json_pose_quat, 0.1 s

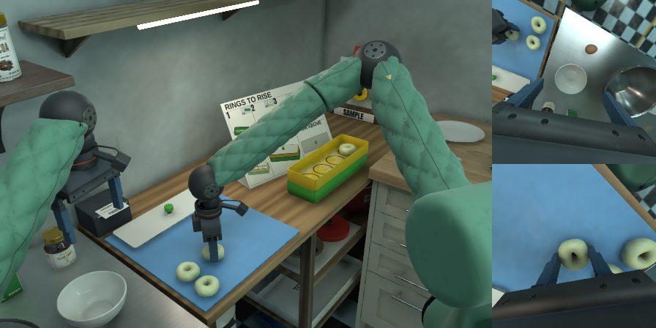R 677 -288 28, 0 0 -100, -61 79 0, 51. L 740 -8 296, 0 0 -100, 0 100 0, 110. Base. Camera 159 413 759, 44 -76 -48, -88 -48 -4
{"right": {"position": [0.677, -0.288, 0.028], "rotation": [0.001, 0.325, -0.946, -0.001], "gripper": 0.051}, "left": {"position": [0.740, -0.008, 0.296], "rotation": [0.001, 0.000, -1.000, -0.001], "gripper": 0.110}, "base": [0.000, 0.000, 0.000]}

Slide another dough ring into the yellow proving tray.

{"right": {"position": [0.678, -0.289, 0.046], "rotation": [0.001, 0.325, -0.946, 0.000]}}
